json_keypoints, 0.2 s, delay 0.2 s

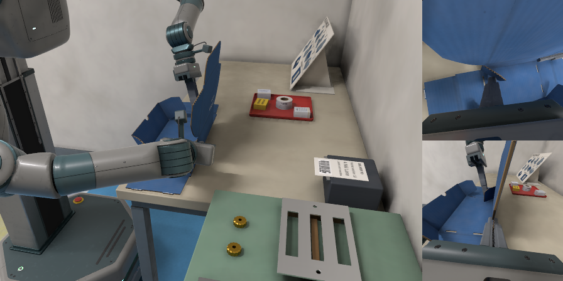R 594 -108 822, -4 91 -42, 100 1 -6, 3. L 546 84 825, 29 -29 -91, -5 -96 29, 0. Base. Camera 805 -909 1313, -19 85 -50, 98 21 -1
{"right": {"points": [598.6, -216.7, 872.4, 583.0, -108.0, 822.8, 605.5, -107.7, 821.5]}, "left": {"points": [511.9, 118.5, 934.2, 545.6, 74.2, 827.4, 546.6, 93.3, 821.7]}, "base": [0.0, 0.0, 0.000]}

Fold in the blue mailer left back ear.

{"right": {"points": [598.7, -216.5, 871.0, 584.7, -107.7, 821.3, 605.1, -107.5, 820.1]}, "left": {"points": [511.5, 127.7, 933.4, 544.1, 80.4, 827.6, 545.2, 99.4, 821.3]}, "base": [0.0, -0.1, -0.001]}
